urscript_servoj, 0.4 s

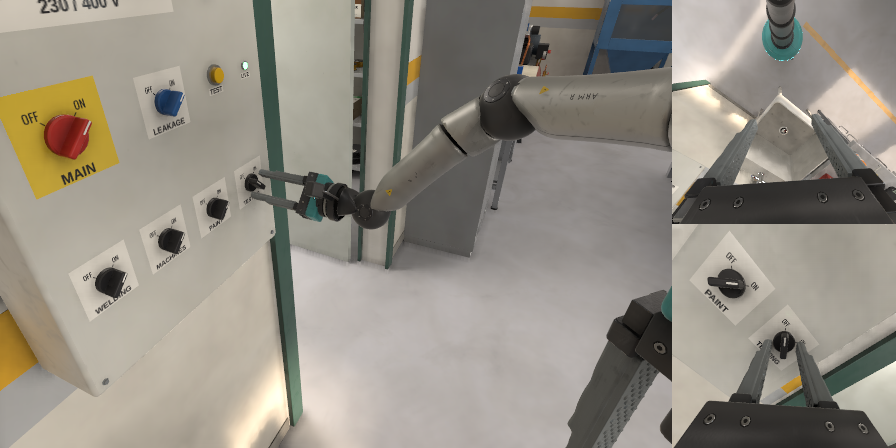R joints 38 80 -87 64 -45 -50 -63, 393 -725 1220, 71 -71 0, -50 -50 71, 35. L joints 110 19 -89 103 110 -93 85, 339 -17 1364, 0 0 -100, 0 100 0, 80. Torso joints 530. Camera 494 4 1583, -28 -80 -53, -94 33 -1
servoj([0.6649, 1.3952, -1.5243, 1.1083, -0.7821, -0.8706, -1.1056]) # right
rq_move(142) # right
servoj([1.9160, 0.3308, -1.5532, 1.7985, 1.9179, -1.6221, 1.4796]) # left
rq_move(0) # left
set_torso([0.530])

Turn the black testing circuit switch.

servoj([0.6707, 1.3817, -1.5204, 1.0799, -0.7899, -0.8541, -1.0998]) # right
rq_move(255) # right
